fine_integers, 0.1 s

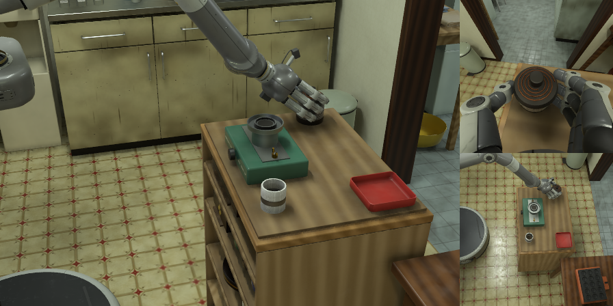R 915 -60 70, 79 -6 -61, -8 -100 0, 74, tips 0 -51 176, 30 41 179, 0 46 178, -30 44 179. Camera 64 -1343 803, 36 78 -51, 91 -42 0
91488,-6013,7001,27937,-1112,13652,7395,0,-5094,17595,3034,4106,17850,0,4631,17844,-3034,4401,17853

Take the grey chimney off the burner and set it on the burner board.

91463,-6029,6910,27951,-1132,13654,11685,0,-7891,17968,3034,10503,16974,0,7616,18117,-3034,10457,16979
